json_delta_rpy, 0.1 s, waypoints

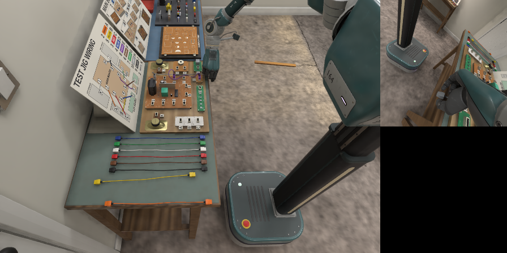R 314 -460 783, 3 -10 -99, 5 99 -10, 13, tips 15 27 124, 16 67 125, 6 43 74, -10 40 66, -22 39 60. Base. Camera 455 369 1550, -3 -57 -82, -100 3 1

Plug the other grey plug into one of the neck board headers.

{"arm": {"position": {"x": 0.4, "y": 0.0, "z": -1.3}, "rotation": {"roll": 0.3, "pitch": 2.2, "yaw": -0.8}, "thumb": {"thumb_x": -0.1, "thumb_y": -0.7, "thumb_z": 0.0}, "index": {"index_x": -0.2, "index_y": 0.0, "index_z": 0.0}, "middle": {"middle_x": -0.3, "middle_y": 0.1, "middle_z": 0.1}, "ring": {"ring_x": -0.3, "ring_y": 0.1, "ring_z": 0.0}, "little": {"little_x": 0.5, "little_y": 0.0, "little_z": 0.4}}, "base": {"forward": 0.2, "left": 0.5, "turn_left": 0.0}}
